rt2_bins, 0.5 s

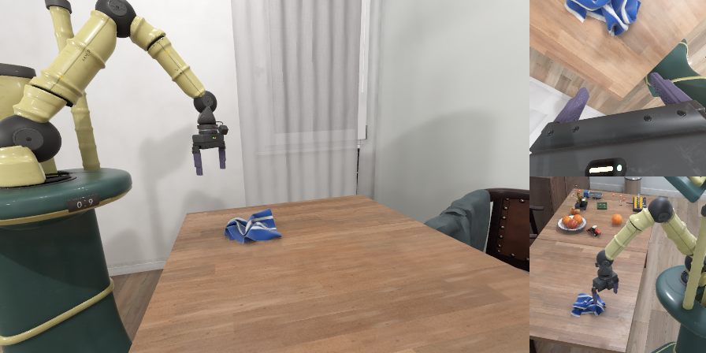R 216 417 205, -1 0 -100, 10 -99 0, 110. Camera 847 -145 339, -57 80 -21, 82 57 -5

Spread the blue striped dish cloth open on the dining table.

0 181 130 137 128 128 140 0
